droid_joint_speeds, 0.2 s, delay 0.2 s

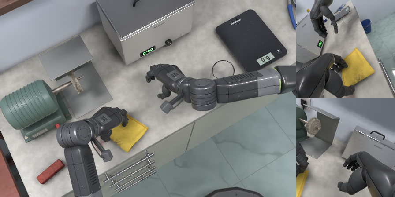R joints 98 13 -88 85 -133 66 -95, 614 72 84, 20 28 -94, 98 0 21, 46, tips 15 16 124, 21 77 126, 4 78 125, -12 78 122, -27 80 110. L joints 70 39 -40 70 89 -90 -49, 573 249 17, -3 -1 -100, -31 95 0, 57, tips 15 -10 124, 21 -80 125, 4 -85 125, -13 -80 122, -28 -83 109. Torso joints 237. Camera 244 265 1103, 32 -14 -94, -50 -87 -4

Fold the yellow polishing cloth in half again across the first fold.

[0.00, 0.00, 0.00, 0.00, 0.00, 0.00, 0.00, 0.52, 0.000, 0.000, 0.000, 0.000, 0.000, 0.000, 0.000, 0.000, 0.000, 0.000, 0.000, 0.000, 0.000, 0.000, 0.000, 0.00, 0.01, 0.00, 0.00, 0.00, 0.00, -0.01, 0.45, 0.000, 0.002, 0.000, 0.000, -0.011, 0.000, 0.000, 0.026, 0.000, 0.000, -0.011, 0.000, 0.000, -0.005, -0.005, 0.000]
